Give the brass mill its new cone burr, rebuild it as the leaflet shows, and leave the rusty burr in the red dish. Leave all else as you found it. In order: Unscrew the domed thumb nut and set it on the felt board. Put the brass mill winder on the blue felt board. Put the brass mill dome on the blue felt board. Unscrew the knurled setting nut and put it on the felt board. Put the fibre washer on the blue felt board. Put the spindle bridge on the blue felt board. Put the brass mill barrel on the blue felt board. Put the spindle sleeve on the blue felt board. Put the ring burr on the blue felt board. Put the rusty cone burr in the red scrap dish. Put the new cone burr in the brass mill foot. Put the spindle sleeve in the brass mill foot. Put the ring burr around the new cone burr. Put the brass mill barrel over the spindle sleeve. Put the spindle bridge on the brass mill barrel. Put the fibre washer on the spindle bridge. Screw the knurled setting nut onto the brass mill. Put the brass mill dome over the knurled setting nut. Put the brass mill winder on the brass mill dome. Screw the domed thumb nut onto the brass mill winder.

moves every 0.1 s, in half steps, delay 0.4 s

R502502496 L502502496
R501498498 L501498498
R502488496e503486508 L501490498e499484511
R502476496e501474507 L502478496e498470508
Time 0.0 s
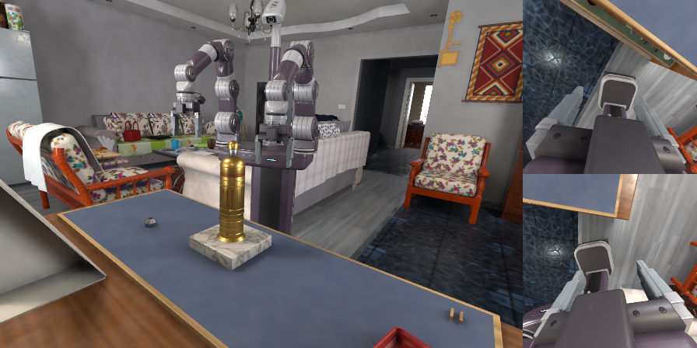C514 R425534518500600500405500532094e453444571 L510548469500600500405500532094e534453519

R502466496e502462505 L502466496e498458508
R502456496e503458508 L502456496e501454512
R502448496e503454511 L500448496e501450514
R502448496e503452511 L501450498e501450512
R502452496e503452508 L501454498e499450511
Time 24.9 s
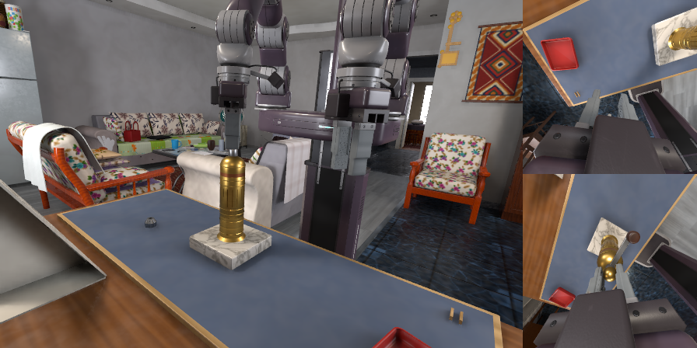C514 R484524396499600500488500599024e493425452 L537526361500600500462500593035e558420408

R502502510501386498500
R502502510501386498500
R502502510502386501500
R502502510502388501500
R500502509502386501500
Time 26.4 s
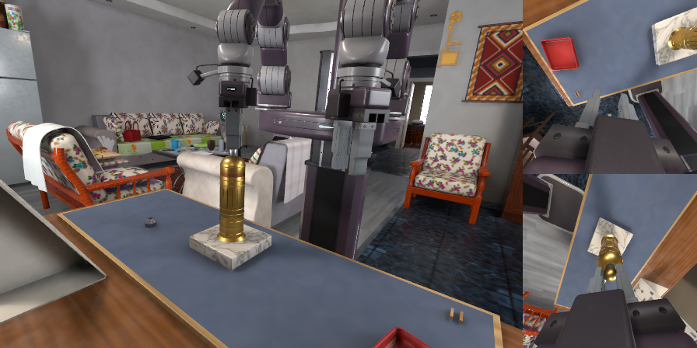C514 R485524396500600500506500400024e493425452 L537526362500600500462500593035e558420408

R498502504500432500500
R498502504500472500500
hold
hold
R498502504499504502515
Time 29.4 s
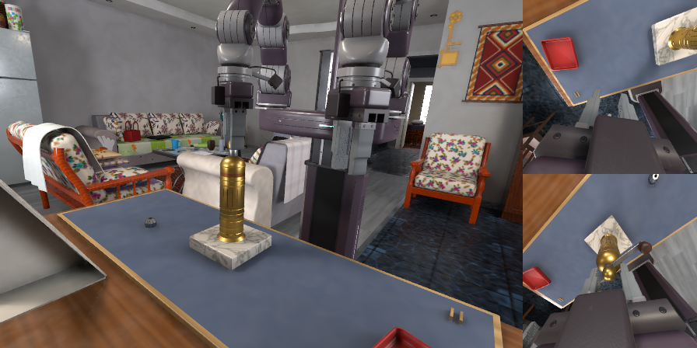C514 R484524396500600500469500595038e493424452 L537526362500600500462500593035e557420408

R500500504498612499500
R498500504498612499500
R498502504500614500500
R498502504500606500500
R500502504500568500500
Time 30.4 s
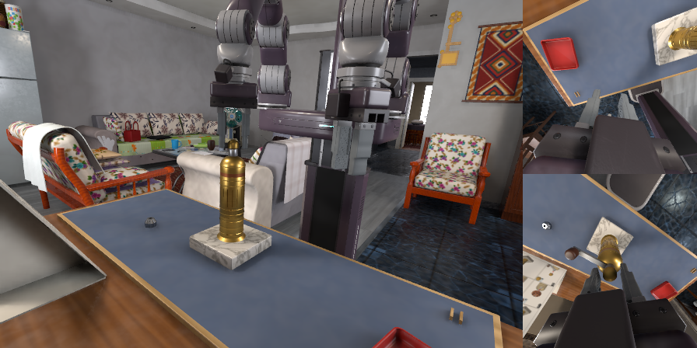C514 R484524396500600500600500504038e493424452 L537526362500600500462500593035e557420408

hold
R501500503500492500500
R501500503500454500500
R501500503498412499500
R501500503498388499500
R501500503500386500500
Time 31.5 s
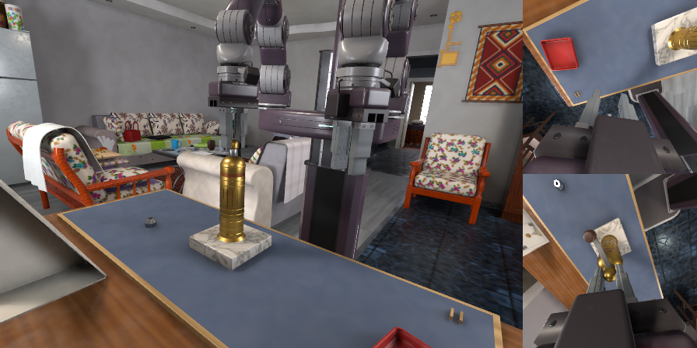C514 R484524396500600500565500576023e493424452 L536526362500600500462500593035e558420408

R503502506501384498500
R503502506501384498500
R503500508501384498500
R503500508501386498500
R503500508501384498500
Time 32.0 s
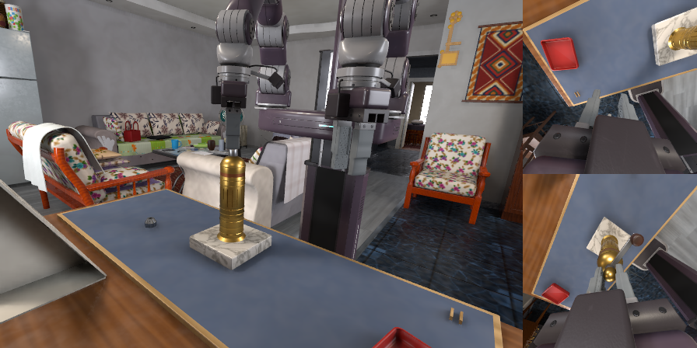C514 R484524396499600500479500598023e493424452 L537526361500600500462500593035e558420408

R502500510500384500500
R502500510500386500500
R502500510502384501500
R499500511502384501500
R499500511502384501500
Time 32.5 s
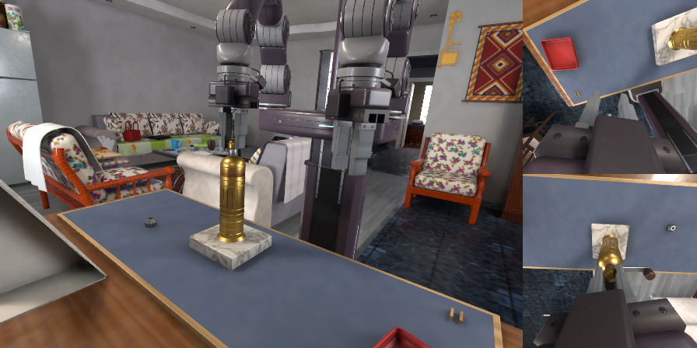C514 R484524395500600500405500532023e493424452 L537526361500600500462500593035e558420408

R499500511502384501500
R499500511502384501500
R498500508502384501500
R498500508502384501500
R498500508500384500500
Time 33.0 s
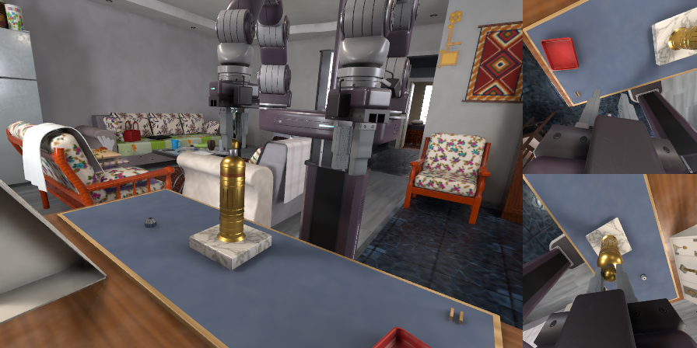C514 R485524395500600499424500435023e493424452 L537526361500600500462500593035e558420408

R496500507500384500500
R497500505500384500500
R497500505500384500500
R497500505500390500500
R498500504500430500500
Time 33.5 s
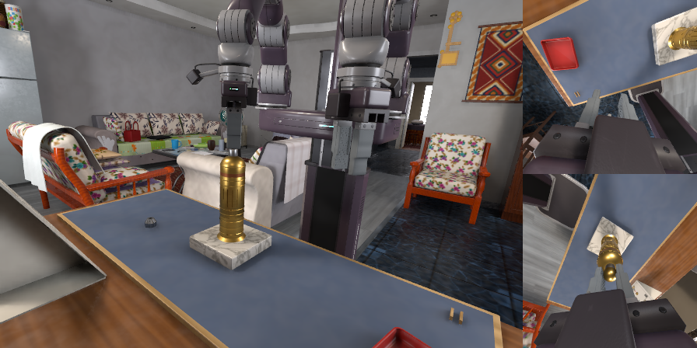C514 R485524396500600500526500403023e494424452 L537526362500600500462500593035e557420408

hold
hold
hold
hold
hold
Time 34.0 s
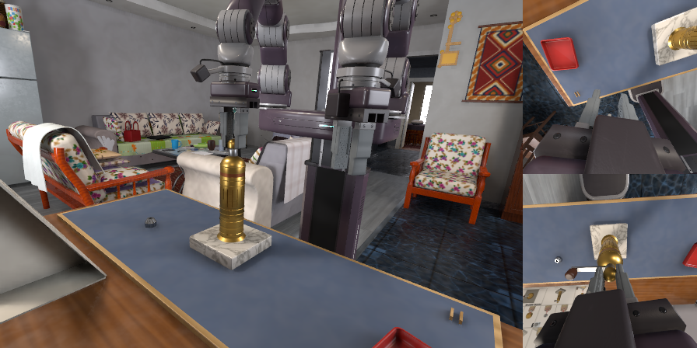C514 R484524396500600500588500452023e493425452 L537526362500600500462500593035e557420408

hold
R499498502
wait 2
R499500502499502502515
R499500502499512502500
R500500504500550500500
R500500504500588500500
R498502504500608500500
R498502504500614500500
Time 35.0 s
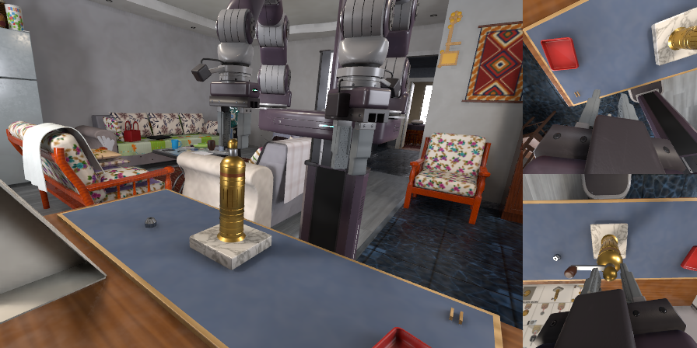C514 R484523396500600500588500452038e494425452 L537526362500600500462500593035e557420408

R499502506500614500500
R499502506500612500500
R498502504500614500500
R498500504500614500500
R498500504500614500500
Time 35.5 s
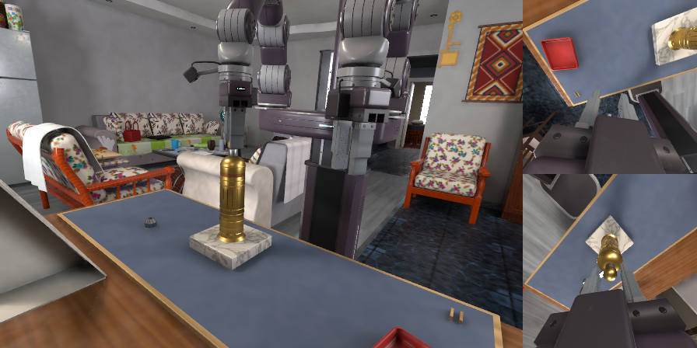C514 R484523396500600500524500403038e494425452 L537526362500600500462500593035e557420408

R500502504500612500500
R501502503500614500500
R501502503500614500500
R498502504498614499500
R498502504498614499500
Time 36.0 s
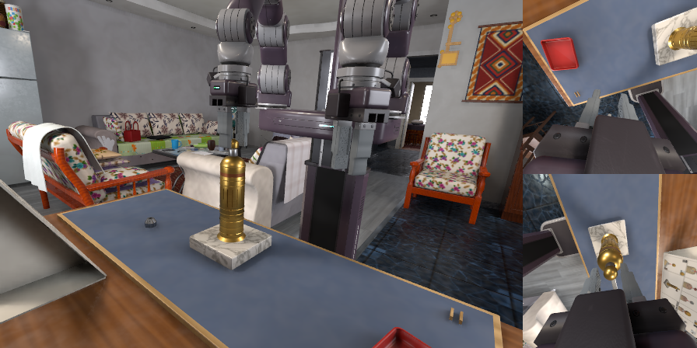C514 R484523396500600500422500437038e494425452 L537526362500600500462500593035e557420408

R500500504500612500500
R501500503500614500500
R501500503500614500500
R498502504500614500500
R498502504500614500500
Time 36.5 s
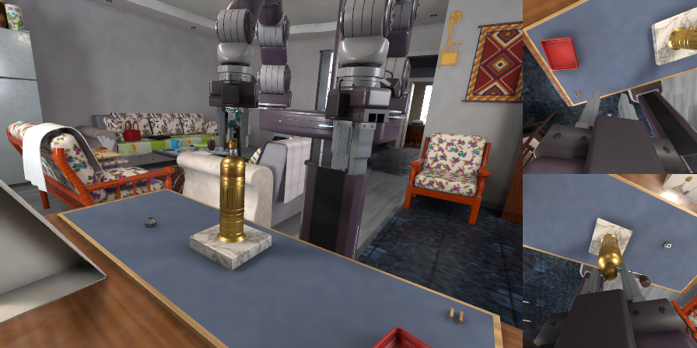C514 R484523396500600500406500533038e494425452 L537526362500600500462500593035e557420408

R500502504498614499500
R500502504498614499500
R500502504500614500500
R498500504500614500500
R498500504500614500500
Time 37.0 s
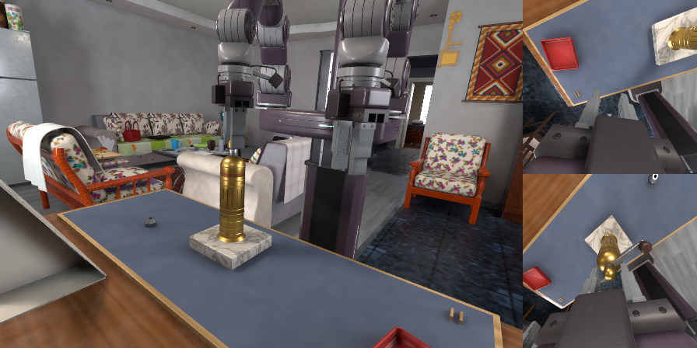C514 R485523396500600500469500595038e494425452 L537526362500600500462500593035e557420408

R498500504500612500500
R500502504500612500500
R500502504499614502500
R500502504499606502500
R499502502500568500500
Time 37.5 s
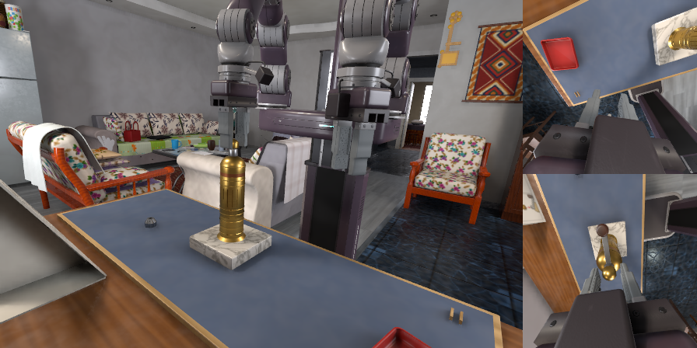C514 R485523396500600501573499569038e493425452 L537526362500600500462500593035e557420408

R499502502500526500500
hold
R500500504498500499477
hold
R500502504500500500500
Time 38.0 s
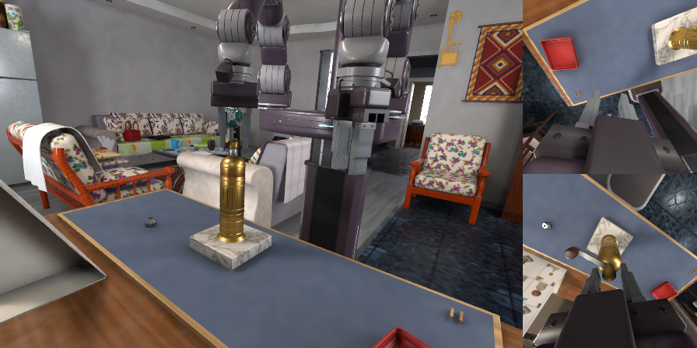C514 R485524396500600501600500504038e494425452 L537526362500600500462500593035e557420408

hold
R502500505500492500500
R502500505500456500500
R500500504500416500500
R500500504500394500500
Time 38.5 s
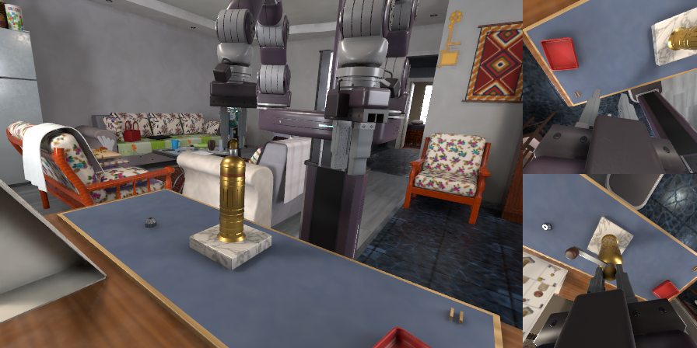C514 R484524396500600500600500504024e494425452 L537526362500600500462500593035e558420408

R500500504500388500500
R500500504500388500500
R500500504500388500500
R500500504500388500500
R502500505500388500500
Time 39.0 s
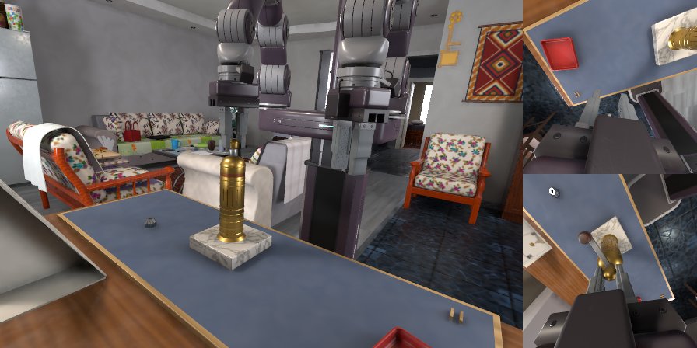C514 R484523396500600500581500559024e494425452 L537526362500600500462500593035e558420408

R502500505500390500500
R502500505500388500500
R502500505500390500500
R502500505500388500500
R502500505501390498500
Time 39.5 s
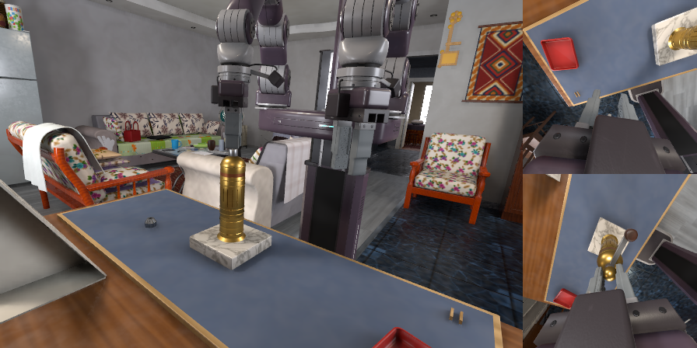C514 R484523396500600500484500599024e494425452 L537526362500600500462500593035e558420408

R500500504501388498500
R499500506500388500500
R499500506500388500500
R499500506500390500500
R499500506500390500500
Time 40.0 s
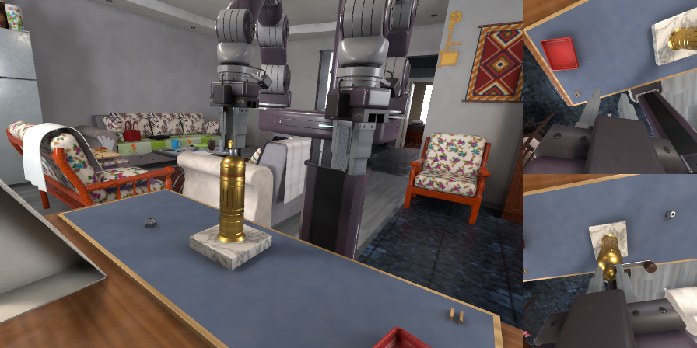C514 R484523396500600500413500550024e494425452 L537526362500600500462500593035e558420408

R499500506502390501500
R499500506502390501500
R500502504500390500500
R500502504500390500500
R500502504500388500500
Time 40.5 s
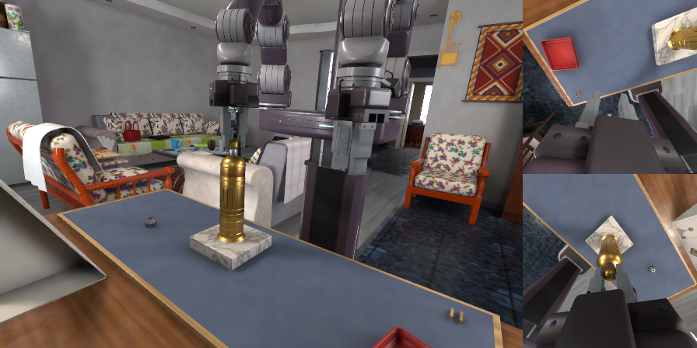C514 R484523396500600500411500454024e493425452 L537526362500600500462500593035e558420408

R500500504500398500500
R500492504500434500500
R500486504
R500490504
hold
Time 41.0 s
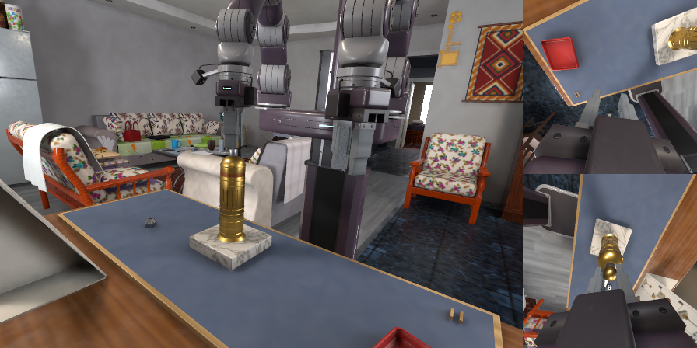C514 R484523396500600500490500401024e494425452 L537526362500600500462500593035e558420408

hold
R495484504 L482496513
R488468505 L461488527
R460464511498508499500 L438476544
R431472516500516500500 L421466556
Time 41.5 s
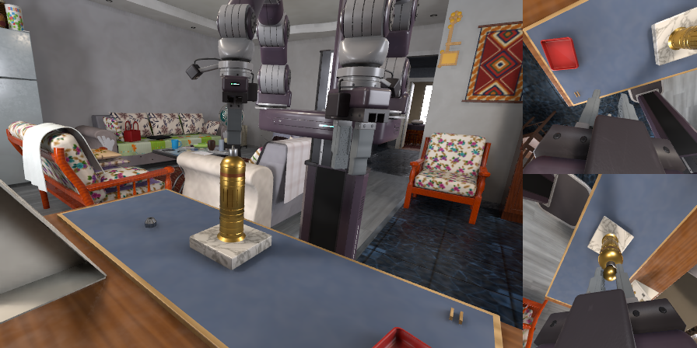C514 R485521396500600500509501400024e494424453 L537526362500600500462500593035e557420408

R403480521500522500500 L411462562
R390488521500524500500 L411466562502502501500
R390508521500524500500 L408470562
R399532519502524501500 L406472563
R417564515501528503500 L406478563
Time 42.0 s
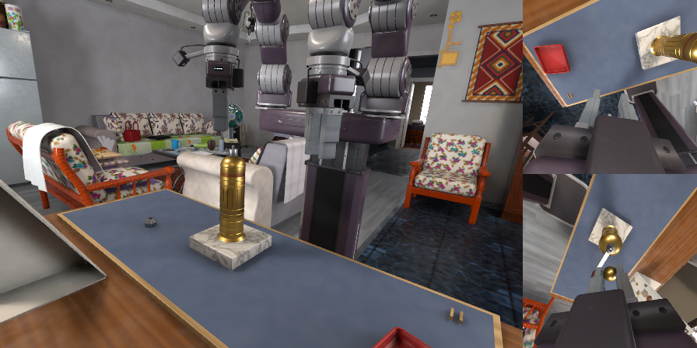C514 R475514398500600500502500400024e491421456 L523521371501600499462501593035e553418413

R435590511499530502500 L405486561
R451606508499530502500 L407496560
R461612506499530502500 L414504556
R467612507499528502500 L439518543
R471612507499528502500 L466526525
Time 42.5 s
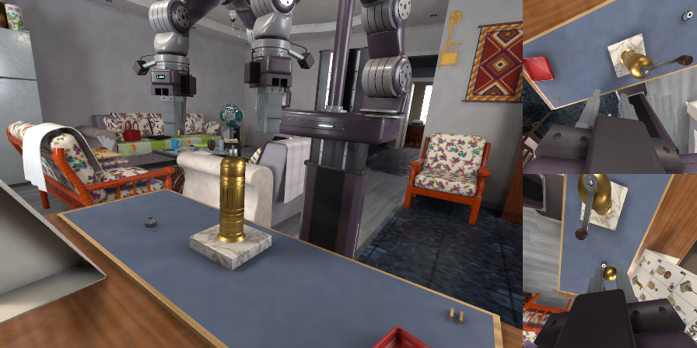C514 R450522402501600501479501402024e477427455 L500513386501600500463501593035e544417422

R476612508499526502500 L487520511
R480608508499524502500
R485590508496518503500
R488572505496514503500
R494560503
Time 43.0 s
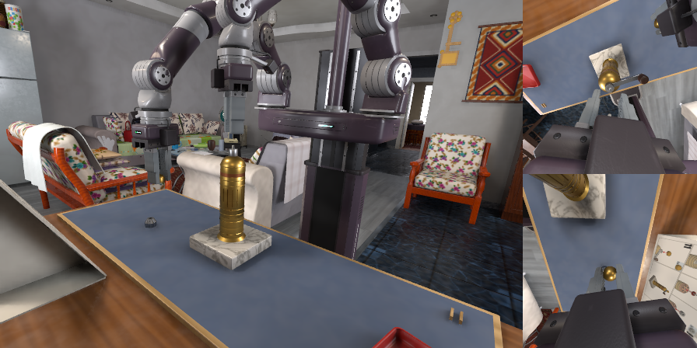C514 R440550403501600501454502411024e467446449 L484516396501600500463500593035e533422425

R498550504
R499532502
R501512503500500500500
hold
hold
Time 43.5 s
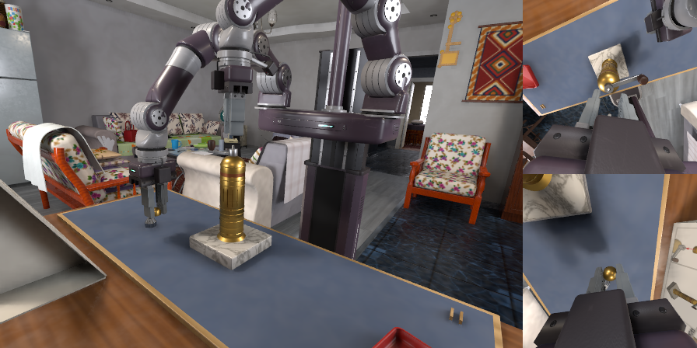C514 R437570404500600500444500417024e462463445 L484517396500600500463500593035e533422425

R500522504 L499514502
R500542504 L499530497
R500550504 L499542497
R499544502 L499546502
R501532503 L498536504
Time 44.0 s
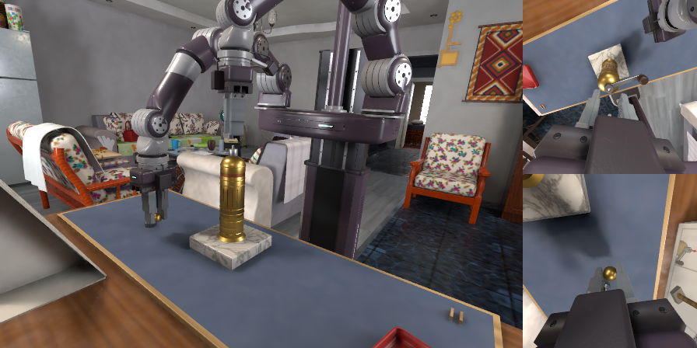C514 R437574404500600500444500417024e462467445 L484517396500600500463500593035e533423425

R501520503 L498522504
R500510504 L498510504
hold
L499502502
R501502503500500500515 L499502502499498502479
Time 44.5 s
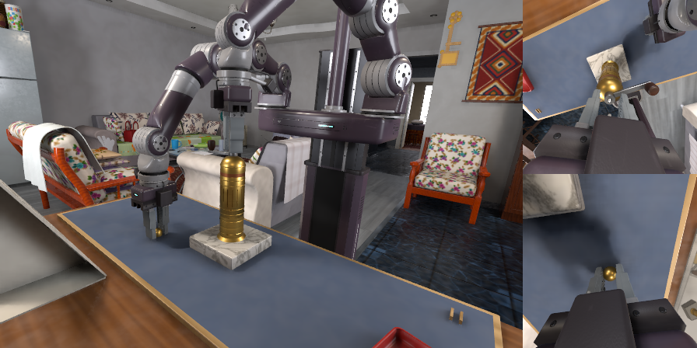C514 R437583404500600500444500417024e462475444 L484526395500600500463500593035e530427423

hold
hold
hold
R499498502 L501500503
R499482502 L499488502499500497492
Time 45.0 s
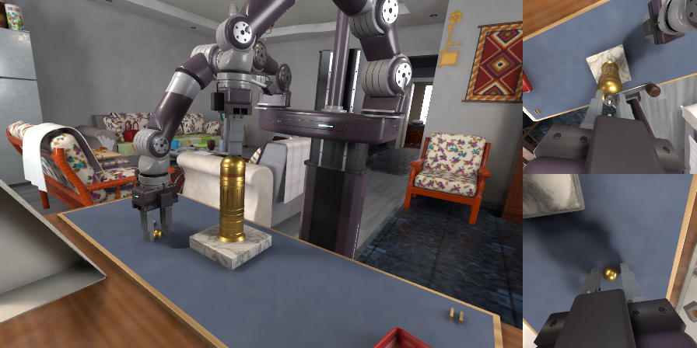C514 R437584404500600500444500417039e462475444 L484527396499600500462500593019e530427423

R501462503500500500533 L499472502
R502438501 L501452503500502500500
R503424499500502500500 L505444498
R504428500500512500500 L524454481500500500500
R506434501500520500500 L545470462
R508424502501528498500 L563486445
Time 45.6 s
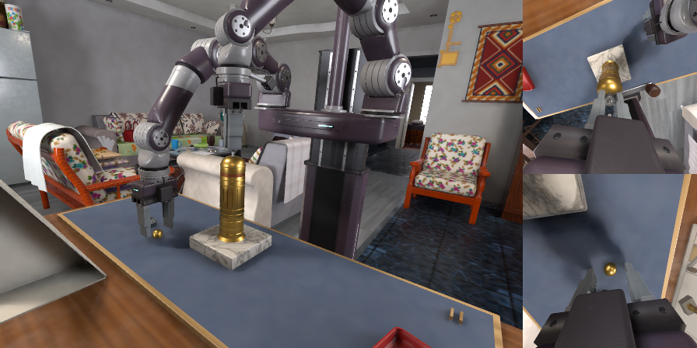C514 R437576404500600500444500417072e462468445 L484521395500600500463500593019e532424424

R511404501501532498500 L573500434
R512392502501534498500 L575518431
R513390505501536498500 L570532431
R516394504501536498500 L563550436
R521400502501536498500 L556566441
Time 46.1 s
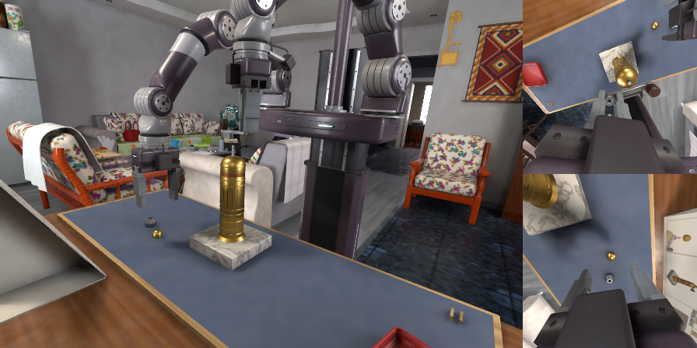C514 R439558404499600500431500427072e464455447 L494514386499600500463499593019e539419422

R526410498501538498500 L546580447
R528420494501538498500 L536588453
R531434496501532498500 L525598461
R539444495501526498500 L517602468
R558450492501528498500 L516606474
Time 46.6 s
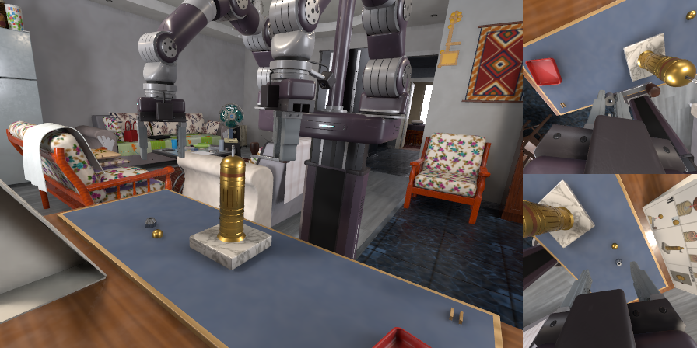C514 R444529403499600500410499456072e472433454 L512528368500600501463499593019e544425409

R578454489501534498500 L515606476
R592472488500536500500 L514606478
R595492487500536500500 L512600481
R581506488501530498500 L508582489
R566510490499524497500 L503558495
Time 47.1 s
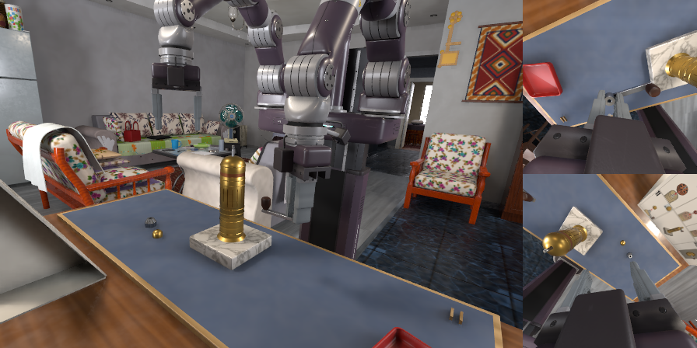C514 R455515401500600500402500479072e479425457 L517551359500600501463499593019e542439399

R564518491499520497500 L500530500
R564524491499518497500
R547530493499512497500
R526528498
R508520502 L498502504
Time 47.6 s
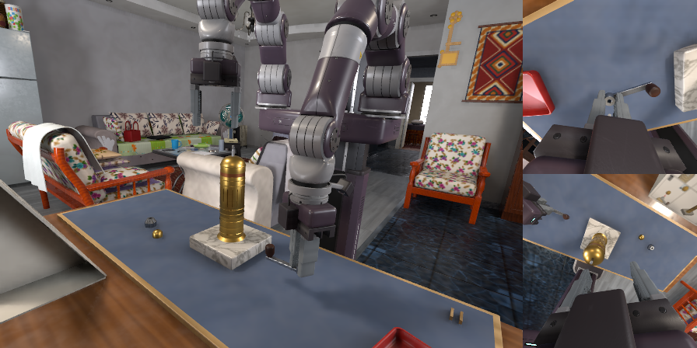C514 R478514397499600500400499508072e491421456 L520572355500600500463500593019e540457391

R500508504500500500500
hold
hold
hold
R498522504 L496520503
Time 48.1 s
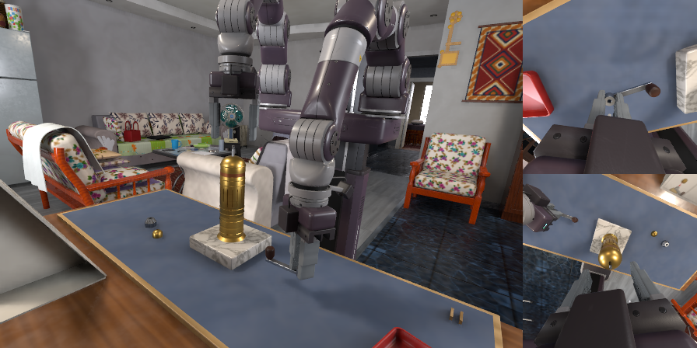C514 R484519396500600500401500514072e494423454 L520572355500600500463500593019e540457391

R497546505 L495538502
R496570507 L497546501
R497576505 L499540502
R497560505 L501530503
R499536506 L499520502
R500516504
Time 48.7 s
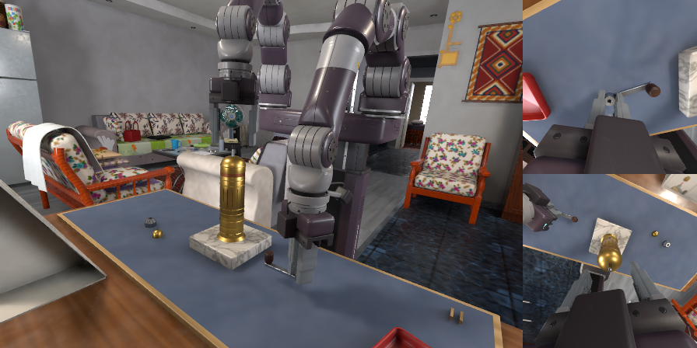C514 R484523396500600500401500514072e494425452 L519576355500600500463500593019e539461390

L500504504
hold
R498500504500500500480 L500504504498500499516
hold
hold
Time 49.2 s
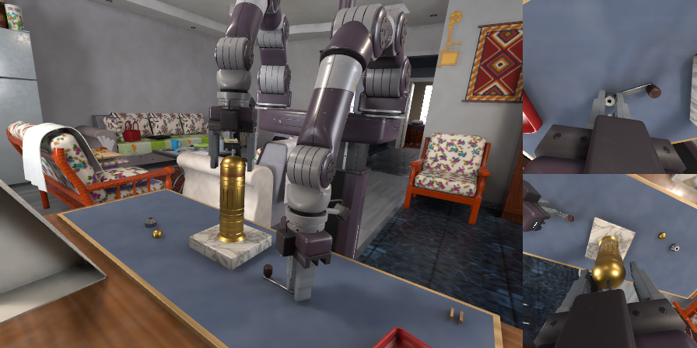C514 R484536396500600500401500514072e492432448 L519582355499600500463499593019e539467389

hold
R498498504498500499495 L499500502
R498484504 L499484502
R496464503 L498464504500500500507
R496436503 L494448508500502500500
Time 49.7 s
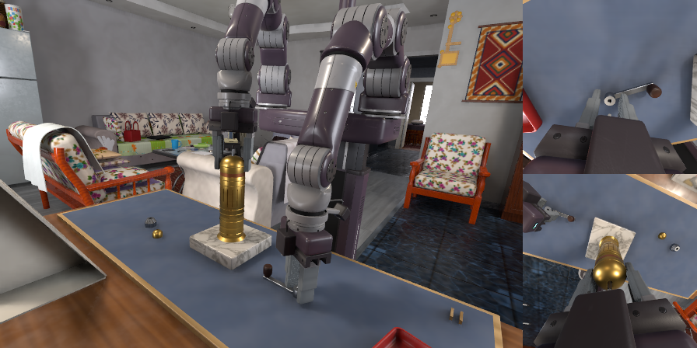C514 R484536396500600500401500514055e492432448 L519582355499600500462500593035e539467389

R495418504 L489442512501506498500
R491420509 L485448515501514498500
R483438516 L485460519500524500500
R457462530 L480458526500534500500
R432488548 L474448532501538498500
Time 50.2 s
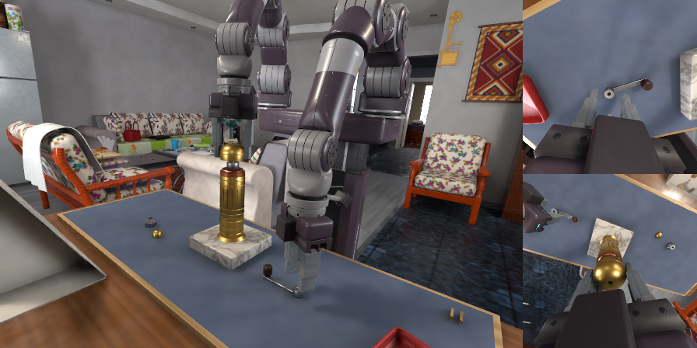C514 R484527396500600499401500514055e493428451 L519574356499600500463500593042e539461390

R416516560e469492508 L470440536501538498500e505478507
R410536563 L470440536500538500500
R411548562 L470442536500538500500
R414556561 L471444537500538500500
R417558558 L469442533500538500500
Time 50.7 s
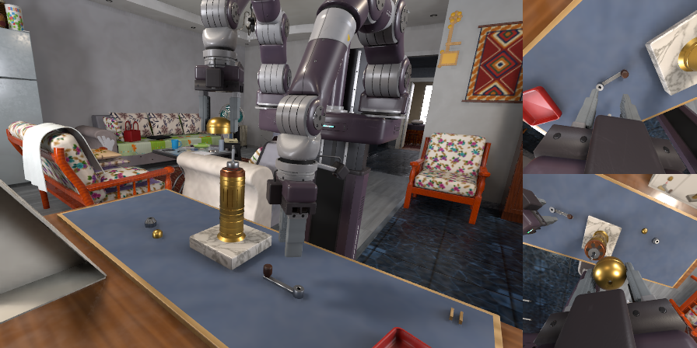C514 R471517404501600499401501514055e488419460 L513560362500600500492500600042e538448398

R418562556 L471442534500538500500
R417564555 L471444534501538498500
R417566555 L473446533501538498500
R414568556 L474450532502538501500
R417568555 L475456530502538501500
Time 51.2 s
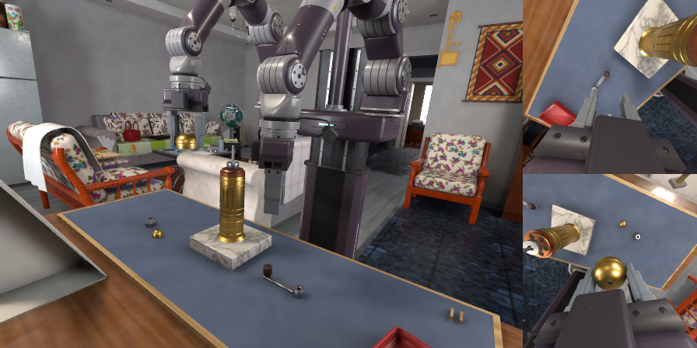C514 R449531419501600500401501514055e474425462 L505544371499600499526501596042e537436407

R418566556 L477460526501538498500
R417564558 L480464526501538498500
R417564558 L482468522500538500500
R418566556501500503500 L483470523500536500500
R423570552 L482472522500528500500
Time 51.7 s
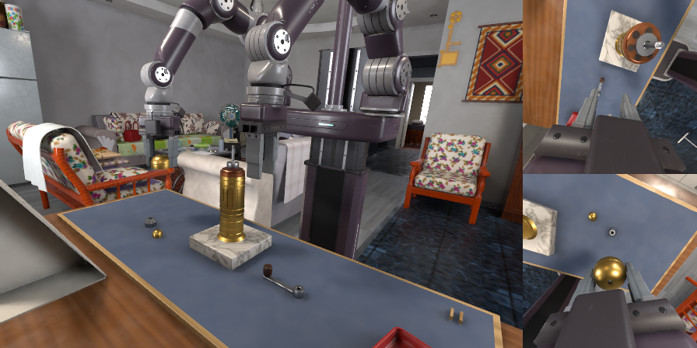C514 R430546431501600500401501514055e461434463 L500533377499600500555501584042e537430413

R433572546 L477474526500520500500
R454566532 L462464541500522500500
R473554517 L452456556501526498500
R487532507 L455466555503528499500
R496514503 L465486545502526501500
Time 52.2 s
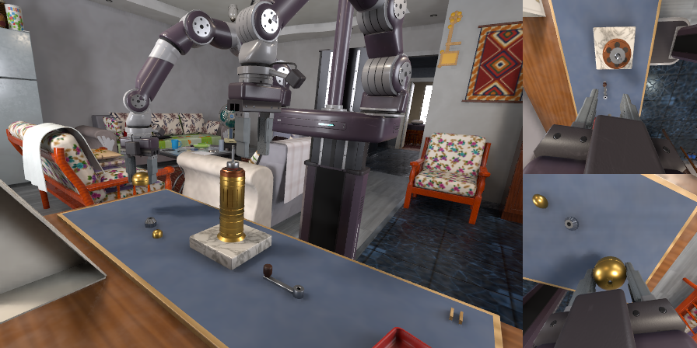C514 R409564446501600500401501514055e443454470 L494524384500600500578501563042e537425418

L478508529502518501500
L486518518500508500500
hold
L497506505
L498502504
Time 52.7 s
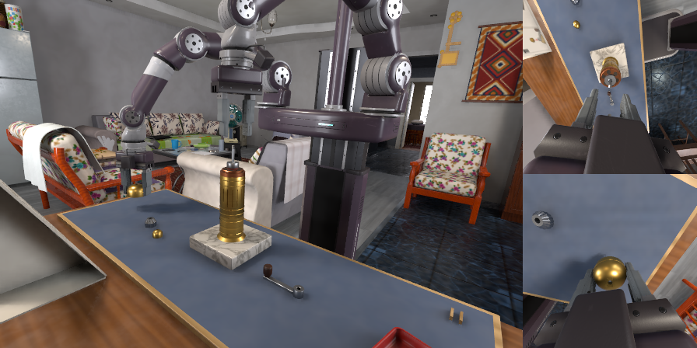C514 R405572448500600500401500514055e441461471 L485517394500600500589500545042e534423424

hold
hold
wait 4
R496502503
hold
hold
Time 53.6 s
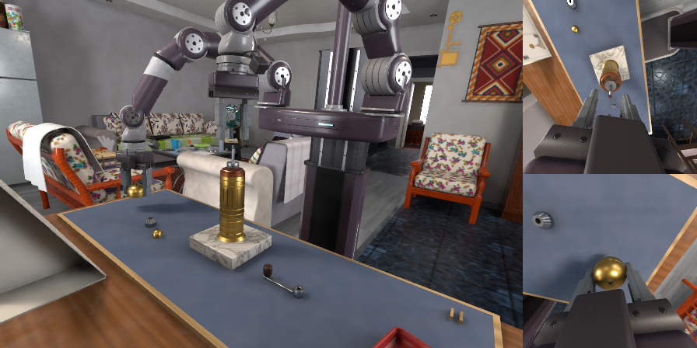C514 R405572448500600500401500514055e441461471 L484519395500600500590500544042e533424425

hold
R501524503 L502520505
R500546504 L502540505
R498556504 L500560504
R496548503 L497566501
R499536502 L499556502
R501522503 L499534502
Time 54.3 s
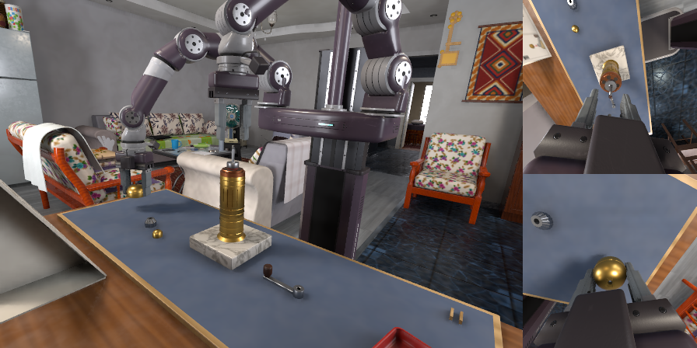C514 R405573448500600500401500514055e440462471 L484520396500600500590500544042e532425425

R501510503 L499512502
hold
hold
R501508503500500500517 L498502504500500500476
hold
